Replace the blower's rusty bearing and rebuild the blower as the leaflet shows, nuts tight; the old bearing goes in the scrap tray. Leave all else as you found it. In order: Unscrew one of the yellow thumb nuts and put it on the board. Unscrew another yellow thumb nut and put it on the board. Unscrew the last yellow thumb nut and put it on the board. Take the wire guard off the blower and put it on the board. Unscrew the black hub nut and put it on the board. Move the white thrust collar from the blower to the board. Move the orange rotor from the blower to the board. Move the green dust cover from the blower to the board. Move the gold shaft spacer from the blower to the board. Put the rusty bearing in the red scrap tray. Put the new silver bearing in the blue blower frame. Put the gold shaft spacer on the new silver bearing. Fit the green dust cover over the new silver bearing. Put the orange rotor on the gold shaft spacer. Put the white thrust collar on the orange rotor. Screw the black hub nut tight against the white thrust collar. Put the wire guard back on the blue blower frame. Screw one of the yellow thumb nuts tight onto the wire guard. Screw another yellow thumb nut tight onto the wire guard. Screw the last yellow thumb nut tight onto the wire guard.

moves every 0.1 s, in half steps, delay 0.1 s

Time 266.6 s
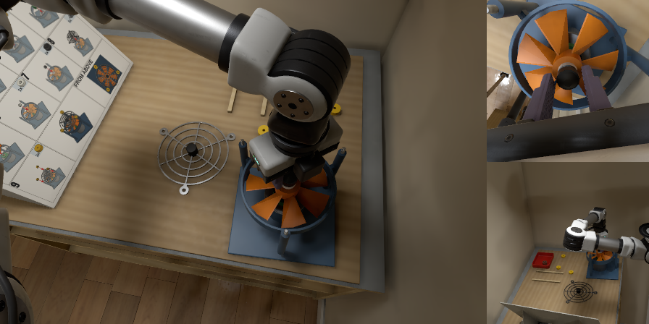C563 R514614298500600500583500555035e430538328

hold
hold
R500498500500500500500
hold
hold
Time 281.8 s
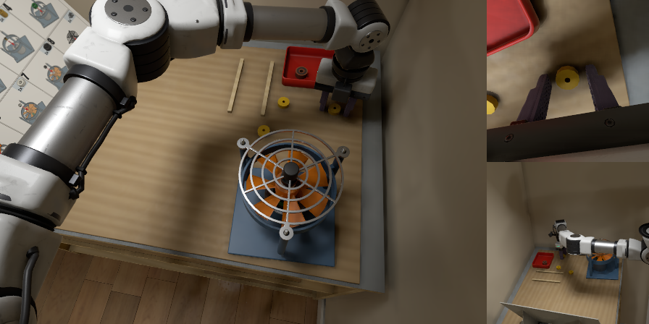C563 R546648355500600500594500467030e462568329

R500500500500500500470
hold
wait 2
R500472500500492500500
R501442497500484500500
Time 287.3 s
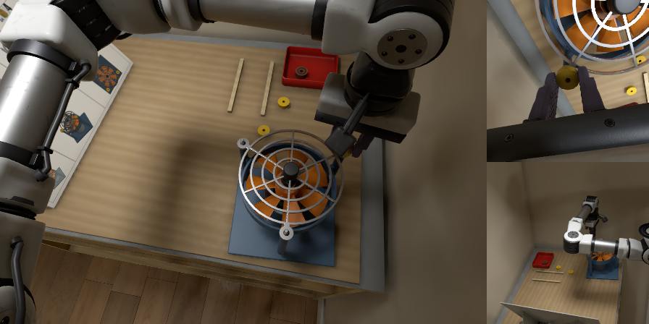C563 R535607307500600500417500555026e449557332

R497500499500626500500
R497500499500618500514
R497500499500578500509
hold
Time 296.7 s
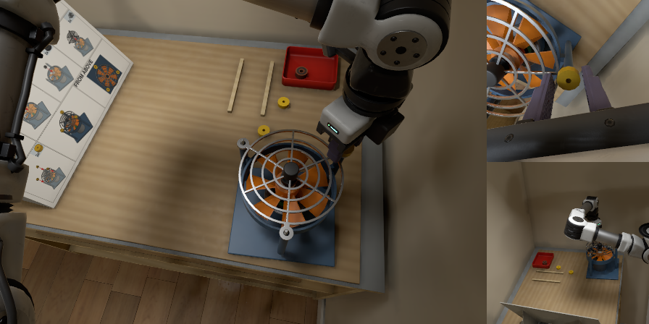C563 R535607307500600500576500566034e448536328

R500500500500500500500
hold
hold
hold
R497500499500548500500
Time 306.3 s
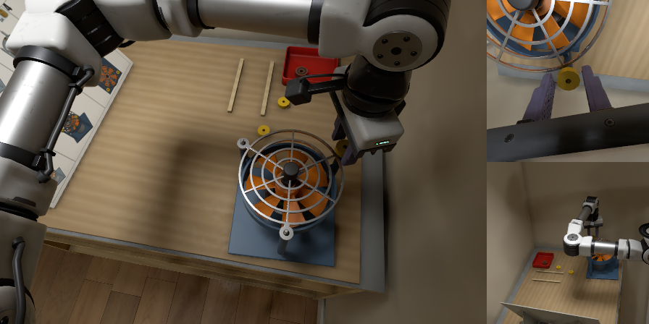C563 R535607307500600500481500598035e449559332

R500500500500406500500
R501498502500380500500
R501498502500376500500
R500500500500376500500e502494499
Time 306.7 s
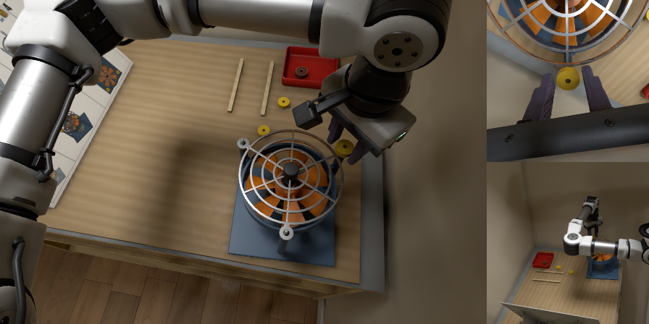C563 R535607307501600500419500559035e449557332

R499500498498376501500
R500500500498374501500
R500500500500374500500
R500500500500376500500
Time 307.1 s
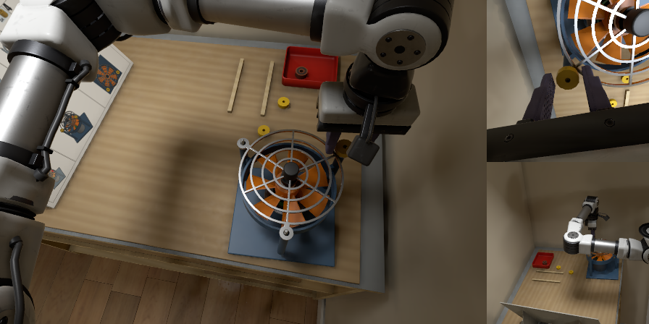C563 R535607307500600500401500486035e449555332

R500500500500376500500
R501500502500374500500
R502500499500374500500e497486499
R499500498500376500500
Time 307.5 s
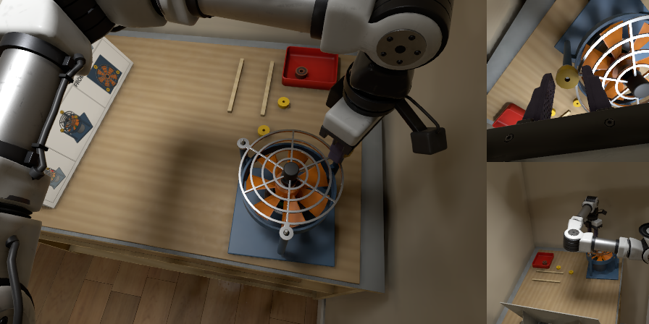C563 R535607307500600500457500410035e448552331

R500500500500376500500
R500500500502376499500
R500500500500374500500e501486497
R500500500500374500500
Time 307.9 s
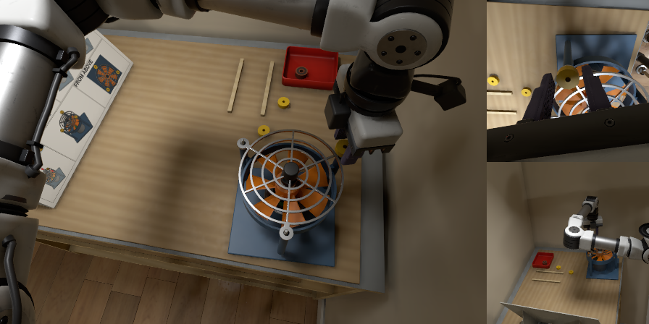C563 R535607307500600501531501405035e448548331

R500500500500376500500
R500500500500376500500
R500500500500376500500
R500498500500374500500
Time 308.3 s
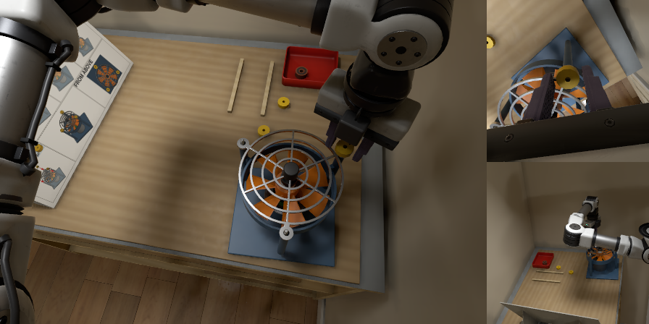C563 R535607307500600500593500463035e448544330

R500500500500374500500
R500500500500376500500
R500500500500384500465e500478494
R500498500500424500500
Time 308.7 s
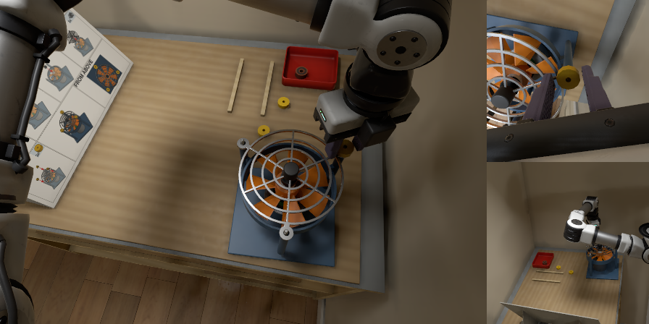C563 R535607307500600500588500547035e448538328

R500500500500468500500
hold
hold
hold
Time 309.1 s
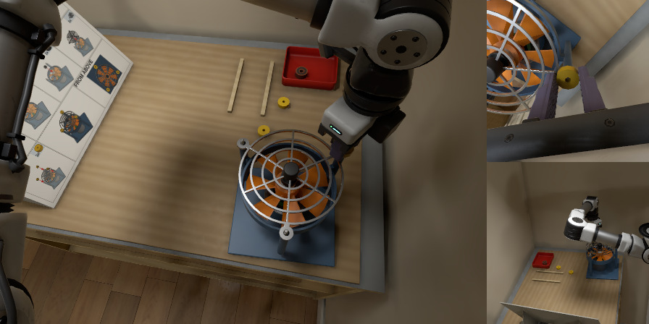C563 R535607307500600500575500566026e448537328

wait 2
R500500500500546500500
R500500500500592500500
R500500500500618500500
R499500498500618500500
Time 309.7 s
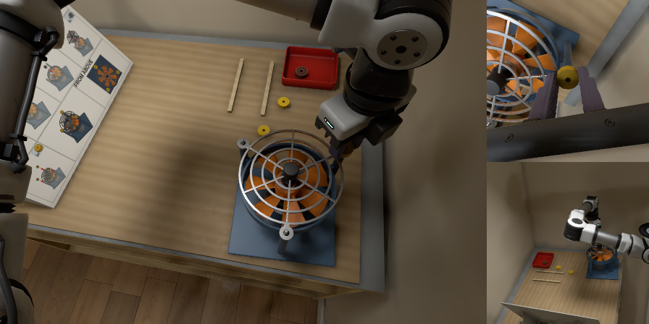C563 R535607307500600500595500532026e448540329

R499500498500618500500
R500500500500620500500
R498500501500620500500e500530506
R498500501500618500500
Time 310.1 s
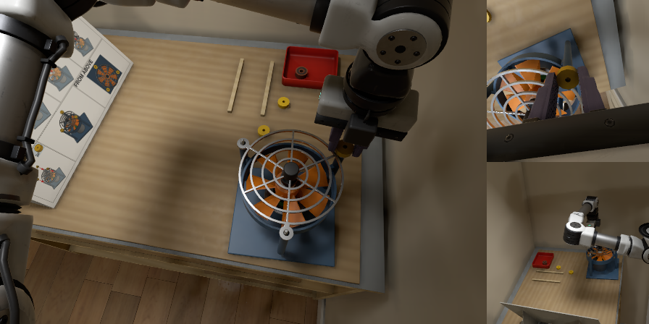C563 R535607307500600500587500451026e448546330

R498500501500618500500
R498500501500620500500
R498500501502620499500
R498500501502618499500
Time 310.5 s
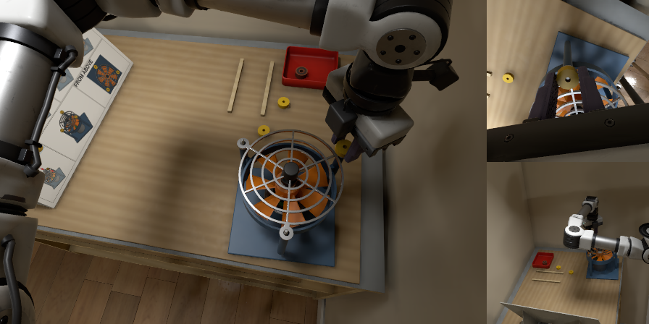C563 R535607307500600500512500401026e448550331

R498500501502618499500
R498500501503620501500
R498500501503620501500e505522503
R498500501500618500500
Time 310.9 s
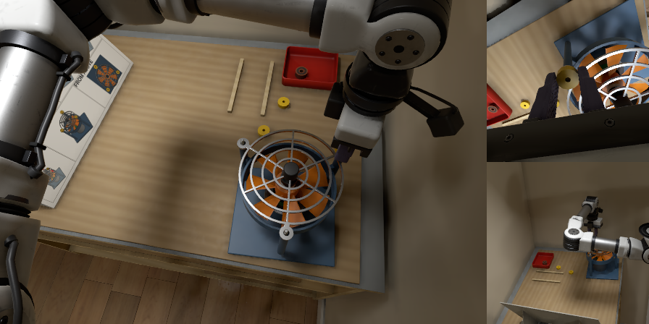C563 R535607307500600500443500418026e448553331

R498500501500618500500
R498500501500620500500
R498500501502620499500
R498500501500618500500
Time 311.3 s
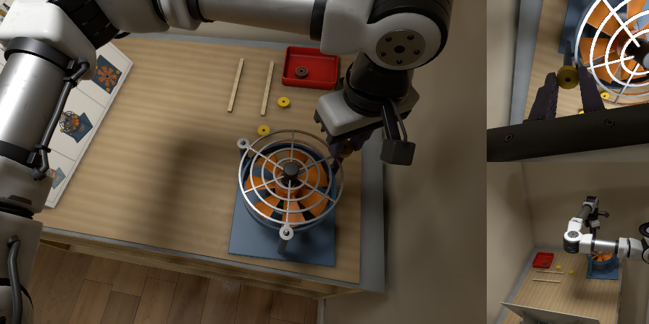C563 R535607307501600500400501497026e449556332

R498500501500618500500
R498500501500618500500
R498500501500620500500
R498500501500614500500e498512501
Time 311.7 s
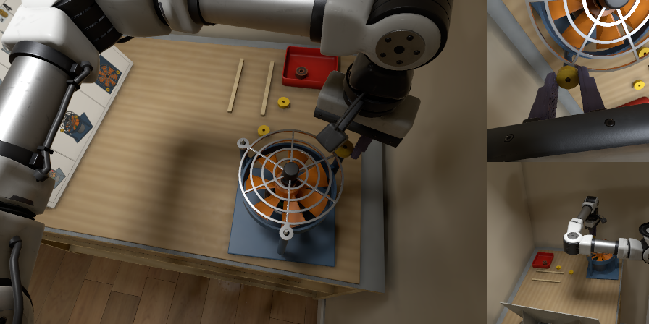C563 R535607307500600500423501564026e449558332

R498500501500574500500
R498500501500532500500
hold
hold
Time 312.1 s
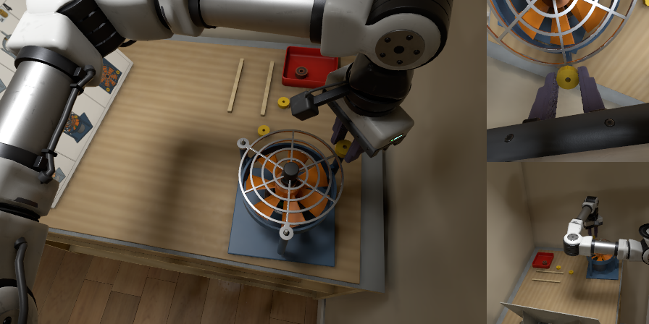C563 R535607307500600499456501590026e449559332

R498500501500504500518
hold
hold
hold
hold
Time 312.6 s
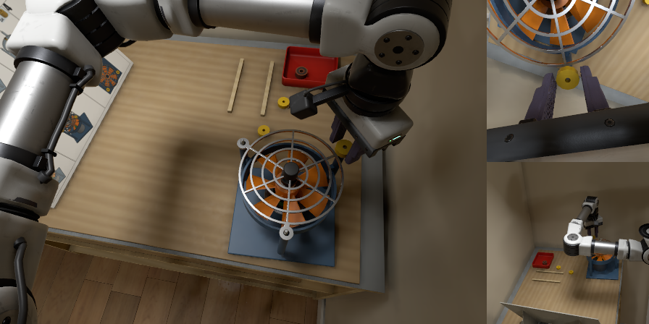C563 R535607307500600499457501590044e449559332

hold
R500496500500498500500
R501476502500486500500
R498456507500472500500
R490458527500452500500
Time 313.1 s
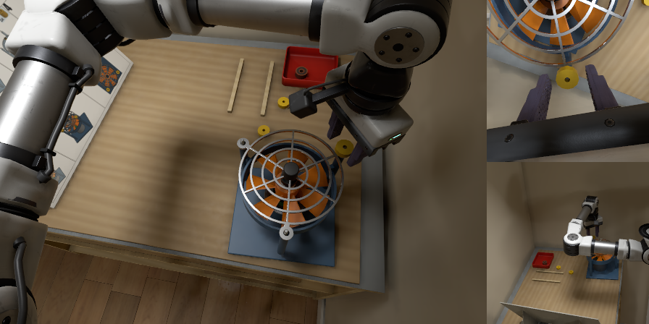C563 R535604307501600500452501588044e449557332

R483478550500434500500
R477506569500416500500e465504503
R474528580500404500500
R473544583500398500500
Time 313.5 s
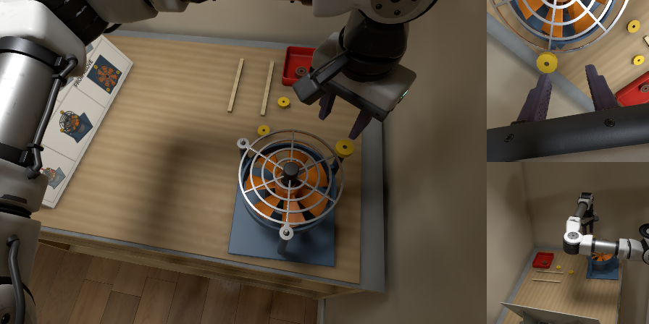C563 R531602320501600500412501547044e442556332

R472550581500396500500
R473554577500396500500
R472556575500396500500
R474558574500398500500
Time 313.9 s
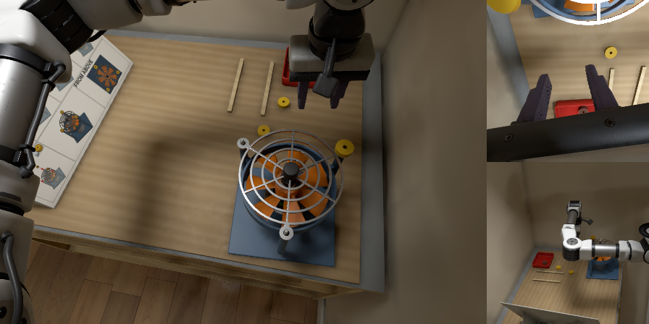C563 R526612334500600500401500484044e435560332

R472558575500396500500
R472562573500396500500
R473566570502396499500
R475570565502396499500e491542499
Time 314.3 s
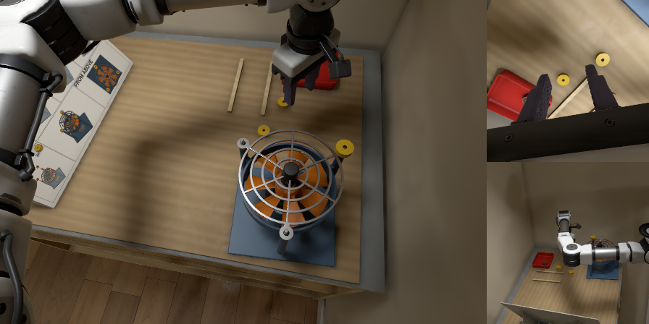C563 R520626351500600500444500417044e432565332

R479572556502400499500e497546499
R484568539500414500500
R491558524500432500500
R497534511502460499500
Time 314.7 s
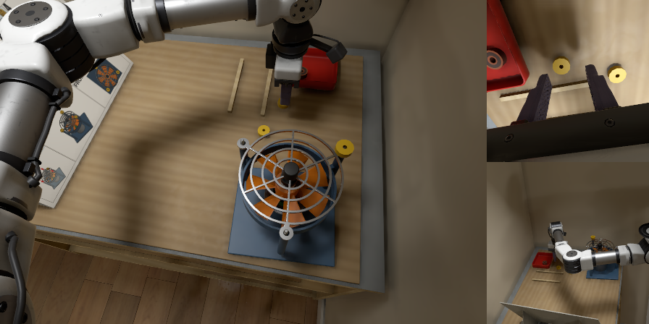C563 R517640360500600500502500400044e431573332

hold
R500500500
R500500500500500500500
hold
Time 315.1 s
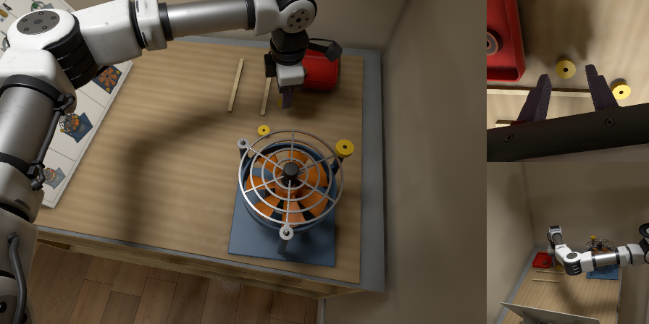C563 R517641360500600501509501400044e431574332

R500500500
R500508500
R499524504
R500536506
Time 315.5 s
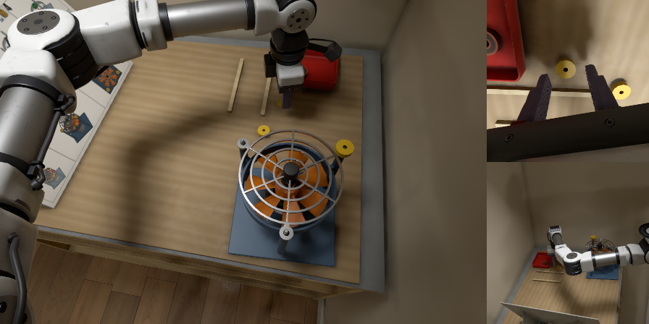C563 R517642360500600501509501400044e431575332

R500536506
R499524503
R500512500
R500502500
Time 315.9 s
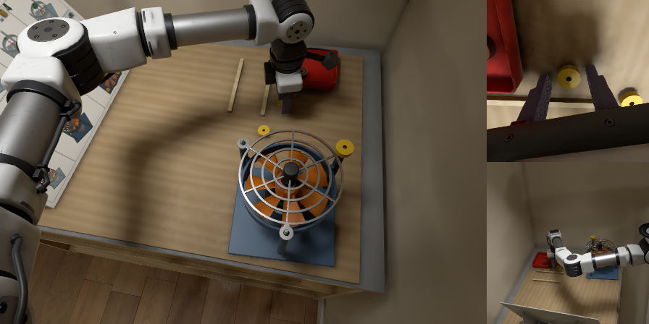C563 R516648361500600500509500400044e432578331

hold
R499500503500500500460
R500500500500500500460
R500500500500500500460
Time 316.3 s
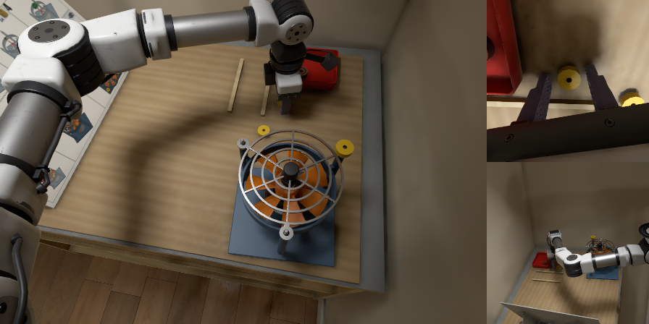C563 R517648361500600501509501400044e432578331

hold
hold
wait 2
R500500500500500500460
hold
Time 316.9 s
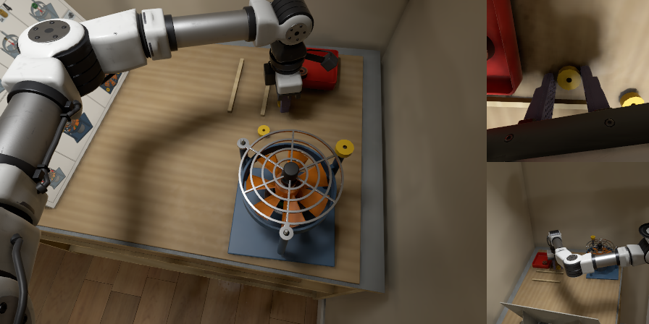C563 R517648361500600501509501400026e432578331

hold
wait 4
R500474500500486500500
R497446499500468500500
R496412493500442500500
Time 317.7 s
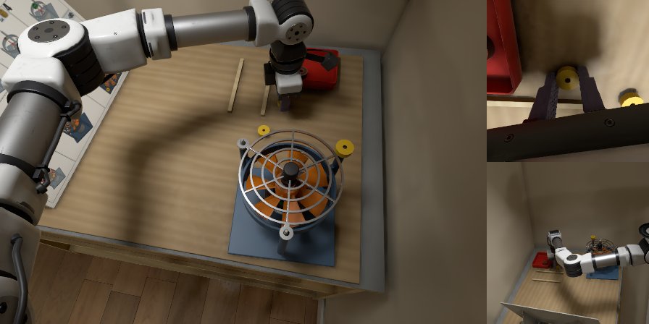C563 R517645361500600501515501401026e431575332

R494394483500420500500
R490386472500408500500
R483390461498406501500e477454499
R475402445498406501500e465462495
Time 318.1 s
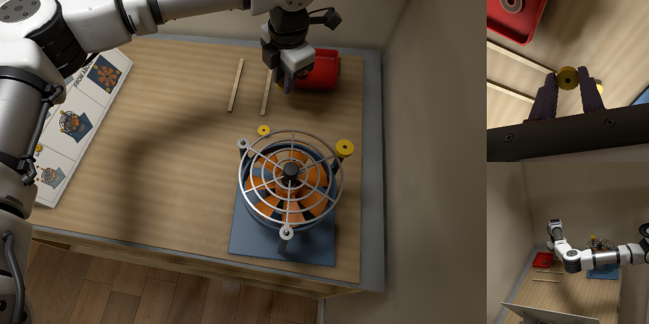C563 R515624357500600501565501424026e427565332

R468414430498404501500
R466428417498404501500
R463444407498404501500
R457460403498404501500
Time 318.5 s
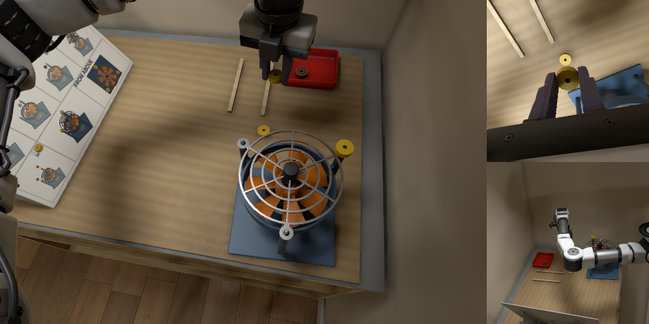C563 R508607343500600501598500481026e418558330

R454474400498404501500
R453486398498406501500
R456496401498410501500
R465504421498428501500
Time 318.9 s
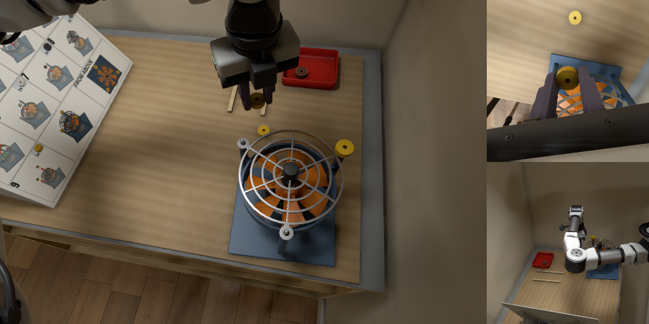C563 R499602323500600501589500545026e408553327

R477508444498448501500
R488508470497472499500
hold
hold
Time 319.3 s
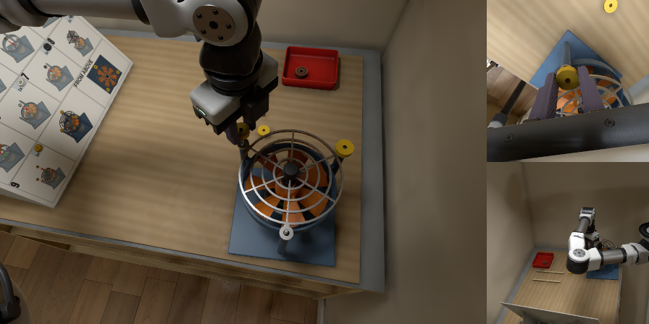C563 R495604313500600500571500571026e405551325

hold
R502502499
R503504497
R501508497
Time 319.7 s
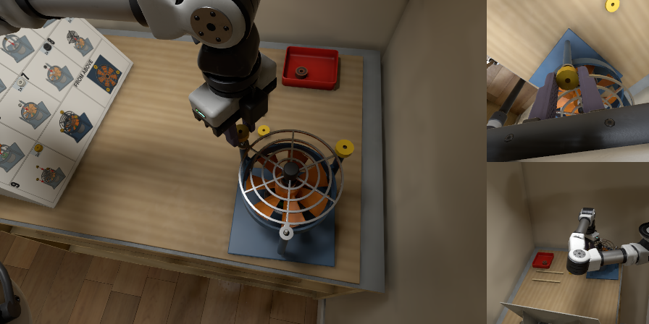C563 R495604312500600500571500571026e405552325

R499510498
R500512500
R500514500
R502512499
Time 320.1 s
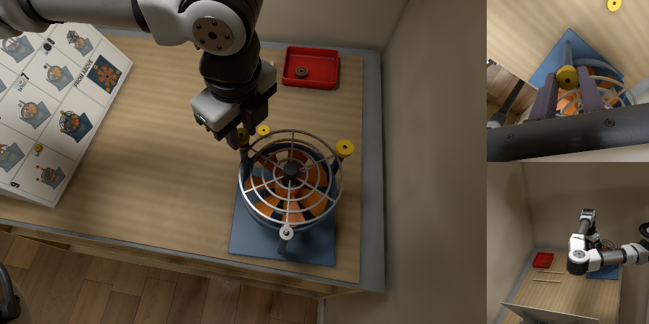C563 R495606312500600500571500571026e405552325

hold
hold
R501502502
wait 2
R501502502500548500500e501516502
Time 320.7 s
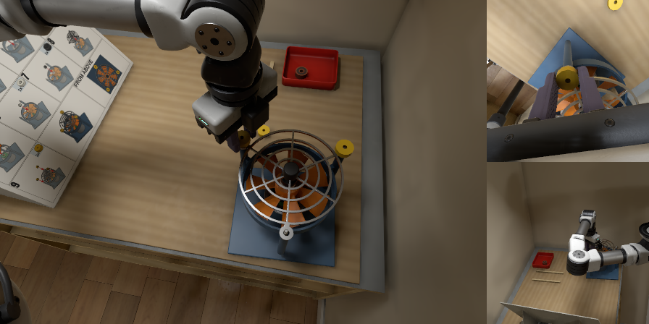C563 R495607312500600499571500571026e406553326

R501502502500596500500
R501502502500622500500
R501504502502624499500e503526503
R501502502502626499500
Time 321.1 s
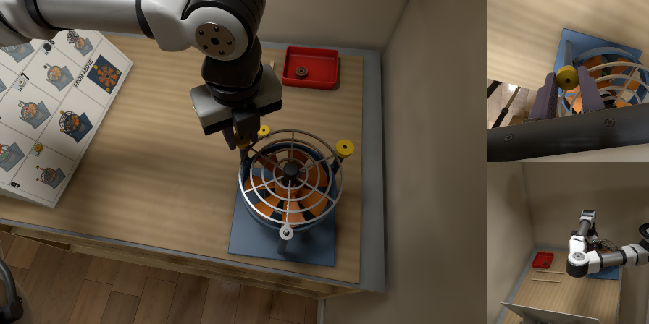C563 R495607312500600500599501515026e406557326

R501502502500626500500
R501502502500626500500e505522503
R501502502500626500500
R501502502500626500500e497488499
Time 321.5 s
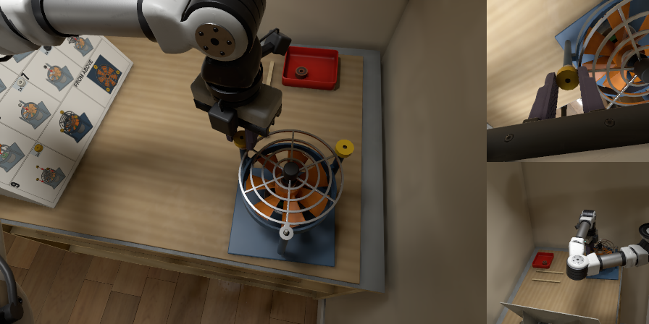C563 R495607312499600500575501434026e407562327

R503502501500624500500
R501502502500624500500
R501502502500626500500
R501502502500626500500
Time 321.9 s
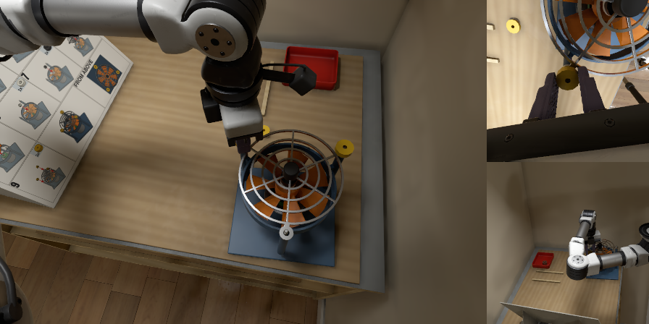C563 R495607312500600501487500401026e407561327

R501502502500624500500e497490499
R501502502500624500500e499484498
R500502500500626500500
R500502500500626500500
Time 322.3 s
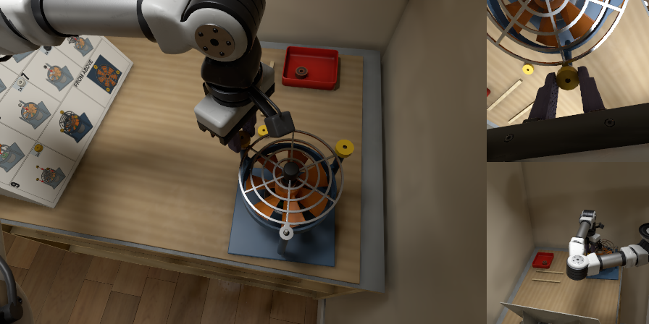C563 R495607312500600501423500437026e406560326

R500502500500626500500
R502502499500624500500e502490499
R500502500500624500500e501480497
R500502500500624500500
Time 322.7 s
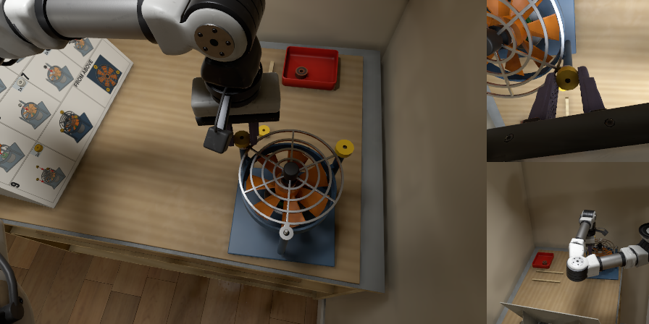C563 R495607312501600500402500518026e406559326

R500502500500626500500
R500502500500626500500
R498502501500616500514
R498502501500576500509
